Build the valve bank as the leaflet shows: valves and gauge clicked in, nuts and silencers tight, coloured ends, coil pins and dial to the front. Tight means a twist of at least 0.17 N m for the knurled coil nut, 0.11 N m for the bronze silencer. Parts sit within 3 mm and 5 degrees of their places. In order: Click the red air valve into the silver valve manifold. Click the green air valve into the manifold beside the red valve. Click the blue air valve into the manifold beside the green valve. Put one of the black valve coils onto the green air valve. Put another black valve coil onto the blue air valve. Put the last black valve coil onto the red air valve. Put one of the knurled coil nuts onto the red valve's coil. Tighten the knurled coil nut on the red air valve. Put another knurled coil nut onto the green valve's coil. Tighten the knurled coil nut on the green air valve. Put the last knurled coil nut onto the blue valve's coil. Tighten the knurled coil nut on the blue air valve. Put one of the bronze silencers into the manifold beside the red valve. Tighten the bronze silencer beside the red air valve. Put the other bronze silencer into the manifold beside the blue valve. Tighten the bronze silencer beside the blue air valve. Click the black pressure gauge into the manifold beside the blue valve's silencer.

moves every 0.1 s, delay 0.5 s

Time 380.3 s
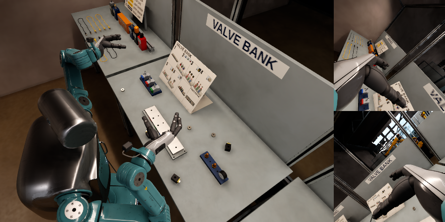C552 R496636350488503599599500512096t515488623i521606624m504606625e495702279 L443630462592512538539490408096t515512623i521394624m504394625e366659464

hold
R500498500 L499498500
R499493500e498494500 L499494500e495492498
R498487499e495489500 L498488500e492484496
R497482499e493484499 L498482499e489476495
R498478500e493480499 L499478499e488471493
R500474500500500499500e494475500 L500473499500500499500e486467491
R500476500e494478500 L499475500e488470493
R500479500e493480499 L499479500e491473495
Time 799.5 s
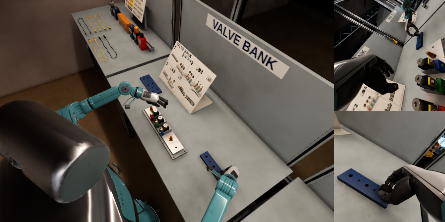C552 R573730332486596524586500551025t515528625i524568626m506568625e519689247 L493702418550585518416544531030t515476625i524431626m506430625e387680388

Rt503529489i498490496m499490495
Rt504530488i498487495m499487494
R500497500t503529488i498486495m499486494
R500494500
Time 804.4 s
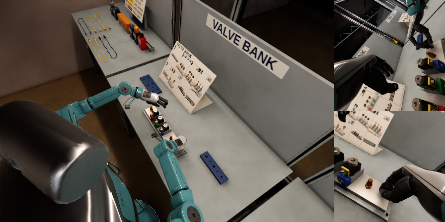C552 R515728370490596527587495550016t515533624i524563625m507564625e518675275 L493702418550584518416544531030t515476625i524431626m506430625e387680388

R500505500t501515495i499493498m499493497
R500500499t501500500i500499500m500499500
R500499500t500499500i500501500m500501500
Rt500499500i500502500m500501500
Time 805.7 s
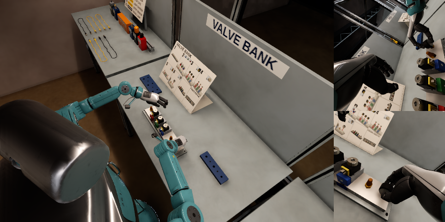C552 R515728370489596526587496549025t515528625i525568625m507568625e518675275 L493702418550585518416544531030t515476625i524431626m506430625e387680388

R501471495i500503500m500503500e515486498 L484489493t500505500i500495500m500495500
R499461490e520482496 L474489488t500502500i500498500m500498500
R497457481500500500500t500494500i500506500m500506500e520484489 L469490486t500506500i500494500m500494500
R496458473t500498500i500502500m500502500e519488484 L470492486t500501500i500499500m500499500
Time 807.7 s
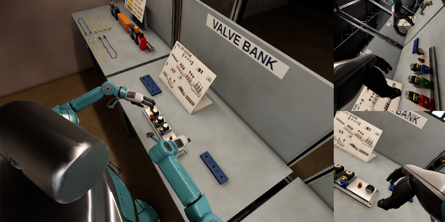C552 R513696353489596526587496549060t515509625i524584625m507585625e532665265 L473695413550584518416544531059t515491625i524416626m506416625e370678378

L490497506
hold
hold
hold
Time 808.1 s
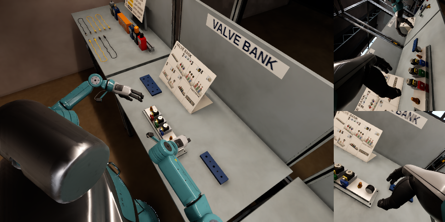C552 R513696353489596526587496549060t515509625i524584625m507585625e532665265 L457690421551584518416544531059t515491625i524416626m506416625e365676374

hold
hold
hold
hold
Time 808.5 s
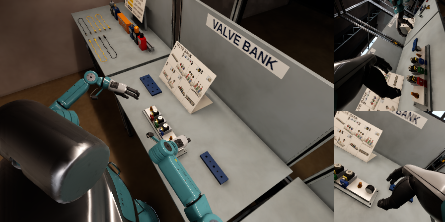C552 R513697353489596526587496549060t515509625i524584625m507585625e532665265 L453689423550585518416544531059t515491625i524416626m506416625e364675373

hold
hold
hold
hold
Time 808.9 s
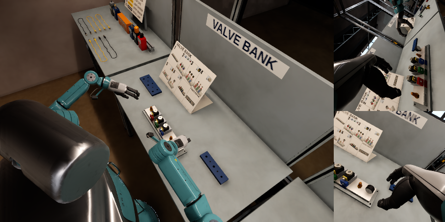C552 R513696353489596526587496549060t515509625i524584625m507585625e532665265 L453689423550585518416544531059t515491625i524416626m506416625e364675373

hold
hold
hold
hold
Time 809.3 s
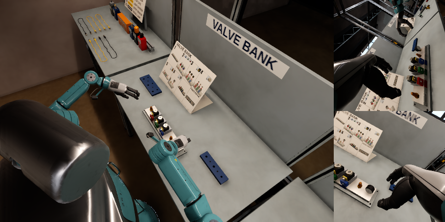C552 R513696353489596526587496549060t515509625i524584625m507585625e532665265 L453689423550585518416544531059t515491625i524416626m506416625e364675373

done
